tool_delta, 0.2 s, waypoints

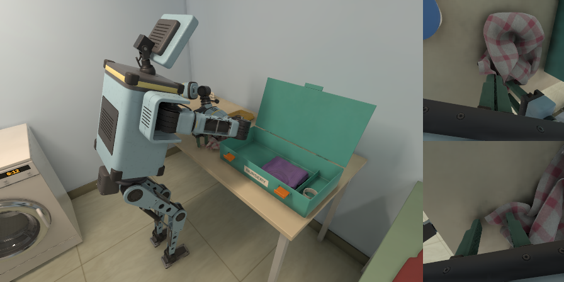R -75 730 1087, -1 100 0, 84 1 55, 42. L -30 652 1224, 14 90 -40, 28 -43 -86, 2. Base. Camera 1547, -1 55 84, 100 2 0

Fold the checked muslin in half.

R500499502 L500500500500500500498
